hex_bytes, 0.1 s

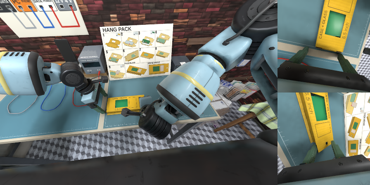R 19 408 241, -12 71 70, -13 -71 69, 48. L -186 423 262, 26 97 2, 11 -1 -99, 97. Base. Head -6 52. Camera 442, 0 79 62, 100 0 0

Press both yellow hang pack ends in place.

8178028018008008008F680A7FB8038008008001D5800800800800800
